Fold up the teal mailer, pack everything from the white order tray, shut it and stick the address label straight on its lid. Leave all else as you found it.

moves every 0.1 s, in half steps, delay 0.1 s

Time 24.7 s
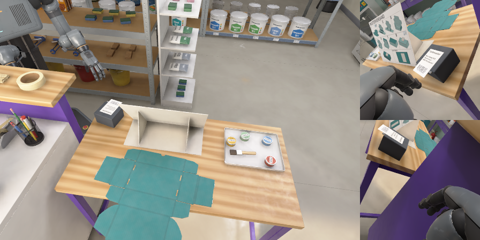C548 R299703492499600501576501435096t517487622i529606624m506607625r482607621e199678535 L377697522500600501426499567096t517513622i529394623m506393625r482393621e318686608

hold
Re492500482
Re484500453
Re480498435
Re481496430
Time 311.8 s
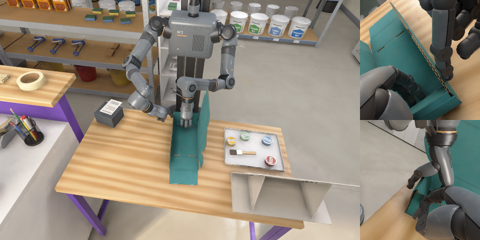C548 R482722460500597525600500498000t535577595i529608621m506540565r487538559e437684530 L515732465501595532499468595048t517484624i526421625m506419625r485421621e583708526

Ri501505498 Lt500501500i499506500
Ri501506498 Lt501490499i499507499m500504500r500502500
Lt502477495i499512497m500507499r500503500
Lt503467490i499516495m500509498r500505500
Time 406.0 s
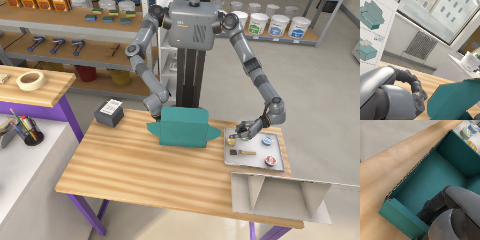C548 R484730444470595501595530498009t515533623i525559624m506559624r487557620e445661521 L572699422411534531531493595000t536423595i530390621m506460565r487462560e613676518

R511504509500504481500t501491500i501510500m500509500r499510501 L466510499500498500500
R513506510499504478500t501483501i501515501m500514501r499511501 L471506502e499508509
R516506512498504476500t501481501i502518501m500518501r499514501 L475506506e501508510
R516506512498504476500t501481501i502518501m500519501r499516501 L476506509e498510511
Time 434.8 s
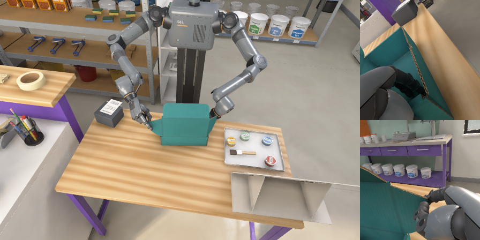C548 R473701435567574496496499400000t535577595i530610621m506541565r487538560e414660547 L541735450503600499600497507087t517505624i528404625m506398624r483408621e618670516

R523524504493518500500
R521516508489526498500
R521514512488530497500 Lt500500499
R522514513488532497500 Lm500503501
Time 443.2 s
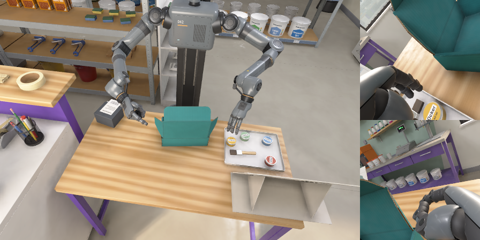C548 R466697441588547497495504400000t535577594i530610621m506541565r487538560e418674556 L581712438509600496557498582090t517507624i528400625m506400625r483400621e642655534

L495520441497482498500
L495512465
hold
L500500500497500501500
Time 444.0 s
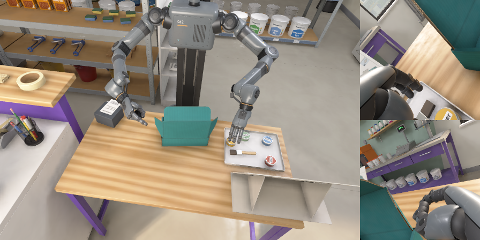C548 R466697441588547497495504400000t535577594i530610621m506541565r487538560e418674556 L581716428510599495548499588090t517507624i528400625m506400625r483400621e635661528

L501498503
hold
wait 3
Lt500501500i500498500m500499500r501508500
Lt500504499i500496499m500497500r503535494
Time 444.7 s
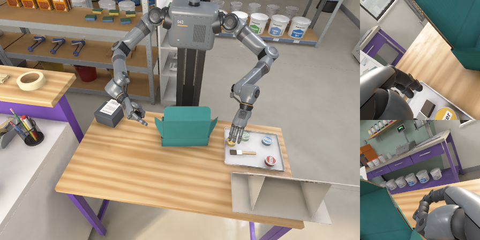C548 R466697441588547497495504400000t535577594i530610621m506541565r487538560e418674556 L581715428510599495548499588090t517507624i528400625m506400625r483400621e635661528

Lt500505499i501495499m500494500r504554472
Lt500505499i500496499m500494500r503549450
hold
hold
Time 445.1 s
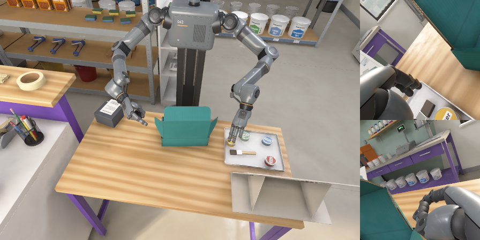C548 R466697441588547497495504400000t535577594i530610621m506541565r487538560e418674556 L581715428510599495548499588096t517511622i529395624m506395625r487454594e635661528

Lr500501493
Lr500499495
hold
hold
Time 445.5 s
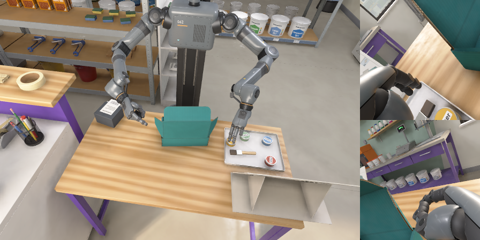C548 R466697441588547497495504400000t535577594i530610621m506541565r487538560e418674556 L581715428510599495548499588096t517513622i529394624m506393625r487461569e635661528

R501500503 L501498503 B501500500
R501500505 L500498507 B503500500
R501500510 L501500510 B505500500
R501500514 L501502514 B507500500
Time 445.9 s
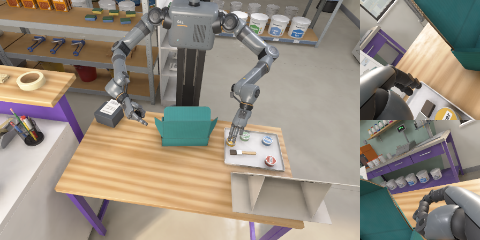C548 R466697441588547497495504400000t535577594i530610621m506541565r487538560e417674556 L581715428510599495548499588096t517513622i529394624m506393625r487460567e635661528

R502500520 L503502518 B510500500
R503500523 L503500523 B512500500
R505500524 L505500524 B513500500
R503502527 L504500528 B514500500
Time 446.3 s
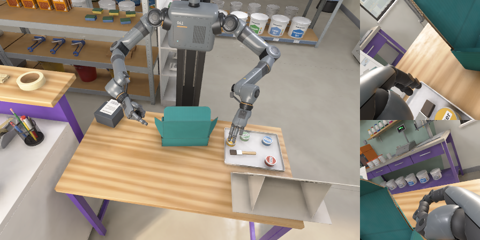C548 R466697441588547497495504400000t535577594i530610621m506541565r487538560e415674556 L581715428510599495548500588096t517513622i529394624m506393625r487460567e637661527

R503500530 L504498528 B514500500
R503498530 L503500530 B515500500
R503500530 L505500531 B515500500
R504500528 L504500528 B515500500
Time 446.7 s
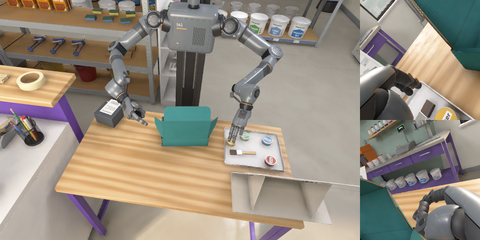C548 R466697441588547497495504400000t535577594i530610621m506541565r487538560e412674556 L581715428510599495548499588096t517513622i529394624m506393625r487460567e640659525

R505500526 L504502525 B514500500
R503500523 L502500524 B512500500
R504500521 L504498521 B510500500
R503498518 L503500518 B509500500
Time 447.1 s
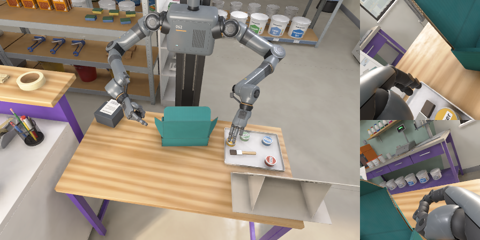C548 R466697440588547497495504400000t535577594i530610621m506541565r487538560e409674555 L581715428510599495548499588096t517513622i529394624m506393625r487460567e642657523

R502498513 L502500513 B507500500
R500500507 L500500507e505490503 B504500500
R501500505
L501498503
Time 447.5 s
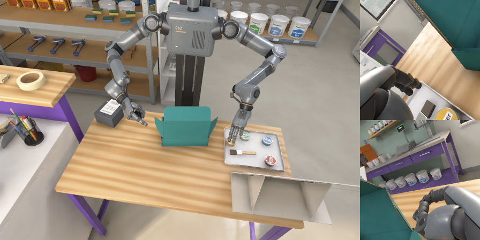C548 R466697440588547497495504400000t535577594i530610621m506541565r487538560e408673555 L581715428510599495548499588096t517513622i529394624m506393625r487460567e643656522

hold
hold
hold
hold
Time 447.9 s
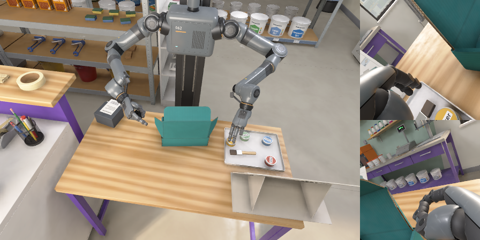C548 R466697441588547497495504400000t535577594i530610621m506541565r487538560e408673555 L581715428510599495548499588096t517513622i529394624m506393625r487460567e643655522

hold
hold
hold
hold
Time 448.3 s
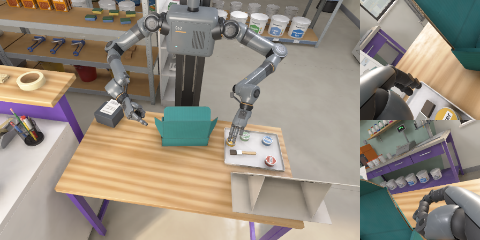C548 R466697441588547497495504400000t535577594i530610621m506541565r487538560e408674555 L581715428510599495548499588096t517513622i529394624m506393625r487460567e643655522

hold
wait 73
L497514501499498497500t500490502i499507501m500503500
L495528501497498494500t500484502i499512501m500509500
L495534501497498494500t500483502i499514501m500511500
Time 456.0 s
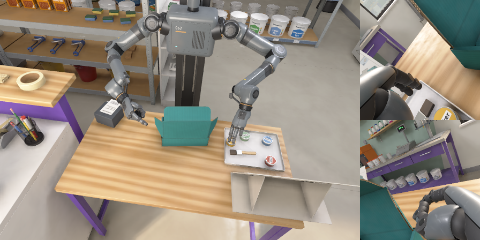C548 R466697441588547497495504400000t535577594i530610621m506541565r487538560e408674555 L580717428511599495547499588095t517508623i529399625m506395625r487460567e642656522

L496534500497496494500t500488500i499512500m500511500
L496532500495496492500t500495500i500505500m500511500
L496530500495498492500t500498500i500504500m500505500
L497530501m500505500
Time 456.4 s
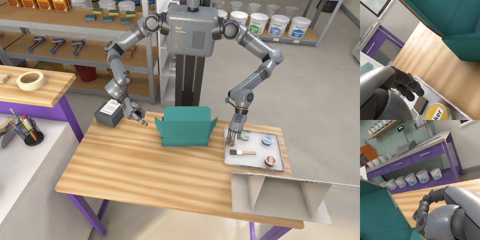C548 R466697441588547497495504400000t535577594i530610621m506541565r487538560e408674555 L580724428517598492545499589067t517494624i527412625m506409625r487460567e640662522

L499530502t500497500i500501500m500499500
L499530502t500493500i500501500m500502500r500500498
L499528502t500501500i500500499m500501500r500500499
L499516502t500496500i500503500m500504500r500500499
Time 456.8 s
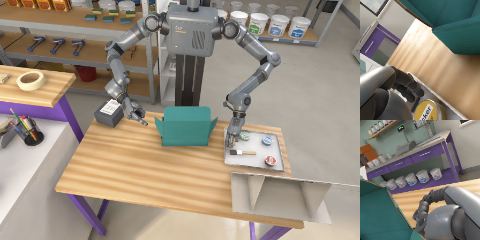C548 R466697441588547497495504400000t535577594i530610621m506541565r487538560e408674555 L579731428518598492545499589061t517490624i527413625m506411625r487460566e638667522

L500504500t500503500i500501500m500502500r500500501
Li500500501
Li500499500
Lt500498500i500503500m500503500
Lt500496500m500505500
Li500505500m500505500
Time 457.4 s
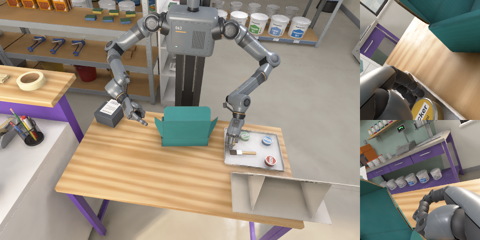C548 R466697441588547497495504400000t535577594i530610621m506541565r487538560e408674555 L579732428518598492545499589061t517492624i527415625m506414625r487460567e638668523

Lt500496500i500505500m500505500
Lt500496500i500505500m500505500
Li500505500m500505500
Lt500501500i500505500m500506500
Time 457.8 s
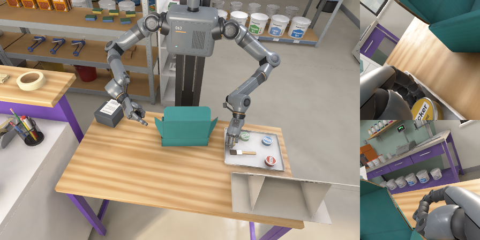C548 R466697441588547497495504400000t535577594i530610621m506541565r487538560e408674555 L579732428518598492545499589051t517487624i527421625m506420625r487460567e638668523

Li500500499m500506500
Lt500499500i500501500m500501500
Lt501491499i500502500m500501499r500500499
Lt501485498i500506499m500504498r500500497
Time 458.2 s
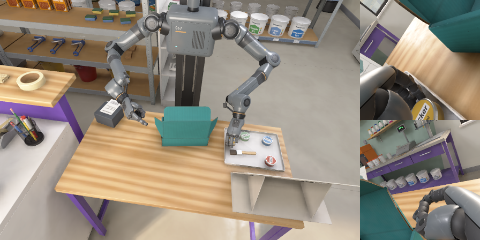C548 R466697441588547497495504400000t535577594i530610621m506541565r487538560e408674555 L579732428518598492545499589048t517488624i526423625m506424625r487460567e638668523

Lt501482498i499508499m500507498
Lt501485498r500500497
L500494500t501484498i499510499m500509498r500500497
L499458502r500500497
L498424503r500500497
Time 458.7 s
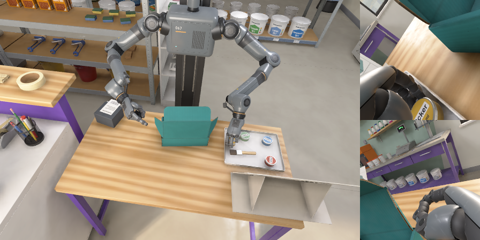C548 R466697441588547497495504400000t535577594i530610621m506541565r487538560e408674555 L579732428518598492545499589045t517486623i526423625m506424625r487460563e638667523

L496426507500506500500
L496446511500512500500m500508498r500499497
L493460524500520500500
L485468537502528501500
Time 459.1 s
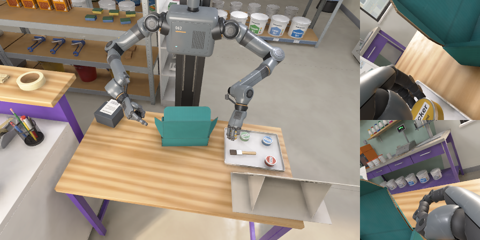C548 R466697441588547497495504400000t535577594i530610621m506541565r487538560e408674555 L579718430517598491549500587045t517486624i526423625m506425625r487459559e641659523

L475472550502530501500r500499498
L468474558500530500500
L461480563500530500500
L455484564500530500500
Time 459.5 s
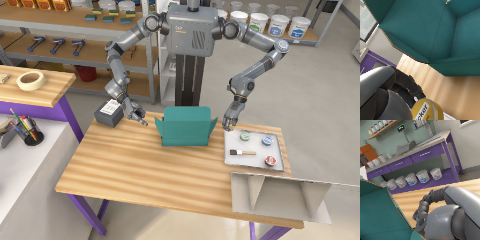C548 R466697441588547497495504400000t535577594i530610621m506541565r487538560e408674555 L574711440515598487567500574045t517486624i526423625m506425625r487458557e646650526

L451486559500528500500
L448488553502528501500
L446492540502530501500
L444496527500528500500
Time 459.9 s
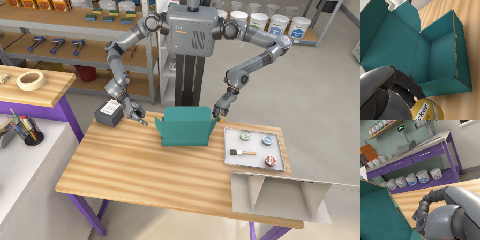C548 R466697441588547497495504400000t535577594i530610621m506541565r487538560e408674555 L563708453512598484582500558045t517486624i526423625m506425625r486458556e647645528

L437496509500520500500
L428498497502514501500
L416500485502512501500
L406500479500512500500
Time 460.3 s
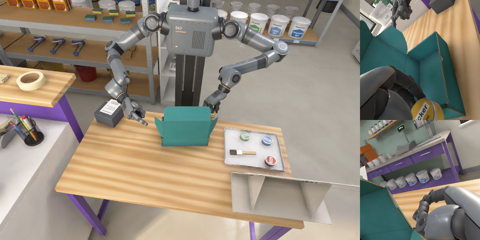C548 R466697441588547497495504400000t535577594i530610621m506541565r487538560e408674555 L549708455509598482590500543045t517486624i526423625m506425625r486458556e643653520

L400500473500512500500
L398500468500512500500
L402498461499512502500
L411498459499510502500
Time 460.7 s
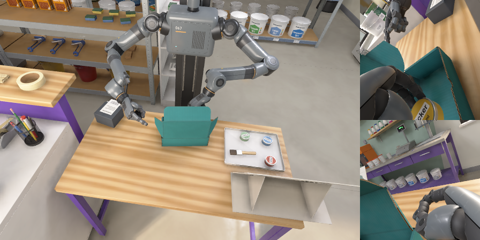C548 R466697441588547497495504400000t535577594i530610621m506541565r487538560e408673555 L527708449508598482594499535045t517486624i526423625m506425625r486458556e627665504

L423500461499510502500
L435500464499512502500
L455504471499510502500
L470514476499508502500
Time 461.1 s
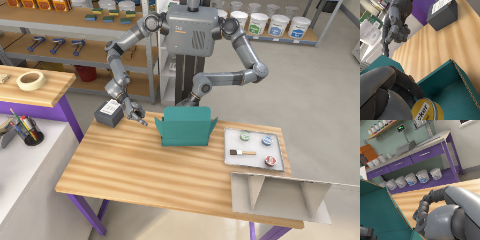C548 R466697440588547497495504400000t535577594i530610621m506541565r487538560e408673555 L510708441506598482596499526045t517486624i526423625m506425625r486458556e611668493

L483546481
L492576482e484520504
L499588483
L501580482
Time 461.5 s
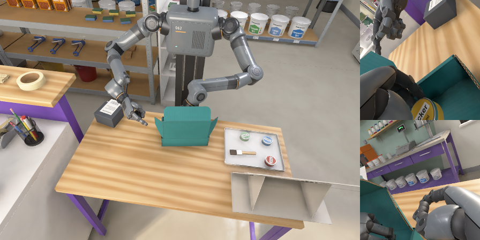C548 R466697441588547497495504400000t535577594i530610621m506541565r487538560e408674555 L505718436505598481597499523045t517486624i526423625m506425625r486458556e604670491

L503558488
L502534497
L503516499
L502504501498500499500
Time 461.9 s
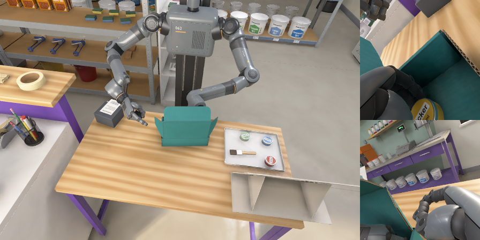C548 R466697440588547497495504400000t535577594i530610621m506541565r487538560e408674555 L505731433505598481597500523045t517486624i526423625m506425625r486458556e602674492

hold
hold
Lt501487499i499507499m500506499
Lt500496500i500502500m500502500
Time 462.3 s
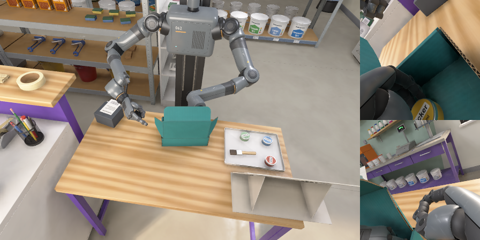C548 R466697441588547497495504400000t535577594i530610621m506541565r487538560e408674555 L505732433505598481597499523045t517486624i526423625m506425625r486458556e602674493

Lt500501500i500499500m500499500
Lt500501500m500499500
Lt500501500i500498500m500498500
Lt500502500i500498500m500498500
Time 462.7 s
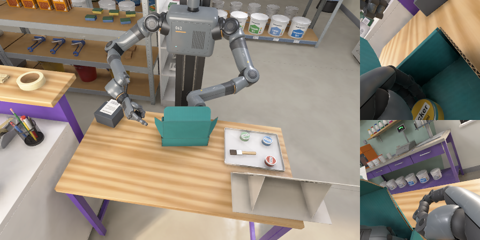C548 R466697441588547497495504400000t535577594i530610621m506541565r487538560e408674555 L505732433505598481597499523049t516488624i526422625m506423625r486458556e602674493

Lt500505500i501494500m500493500r500501502
Lt500505500i501493500m500492500r500501505
Lt500503500r500502506
Li500498500r500501506
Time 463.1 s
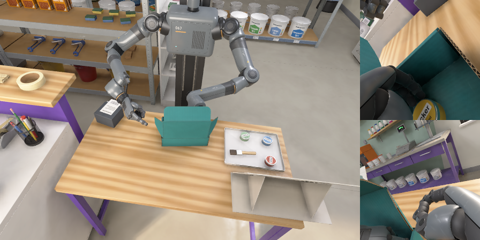C548 R466697441588547497495504400000t535577594i530610621m506541565r487538560e408674555 L505731433505598480597499523058t516492624i527417625m506417625r487459558e602674493

Lt501499500r500501505
Lr500500504
hold
hold
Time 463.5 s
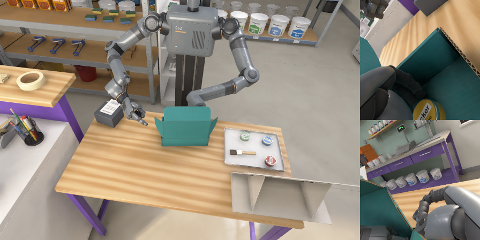C548 R466697441588547497495504400000t535577594i530610621m506541565r487538560e408674555 L505731433505598480597499523061t517492624i527415625m506415625r487460565e602674493

L501464503t500501500i500499500m500498500
L501428505
L504412514
L506416522t500501500i500499500
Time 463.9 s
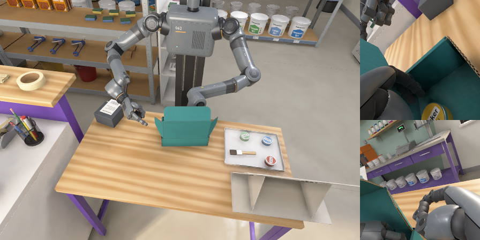C548 R466697440588547497495504400000t535577594i530610621m506541565r487538560e408674555 L505724434505598480597500523062t517492624i527414625m506413625r487460566e603672492

L510432522
L516454521
L527478525
L540492531502498501500
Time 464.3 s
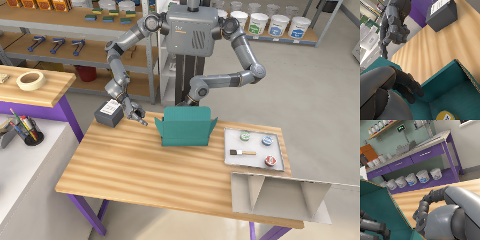C548 R466697441588547497495504400000t535577594i530610621m506541565r487538560e408674555 L507709439505598480597500523064t517493624i527413625m506413625r487460566e608667491

L556498535
L570500539500498500500
L585500541501496498500
L594502542
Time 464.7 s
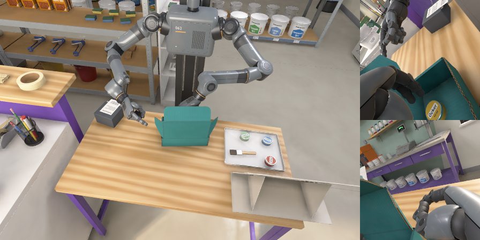C548 R466697441588547497495504400000t535577594i530610621m506541565r487538560e408674555 L519708446505598480597500524064t517493624i527413625m506413625r487460566e621666499

L596500538
L597500532500498500500
L598502523
L594502514501498498500e551418558
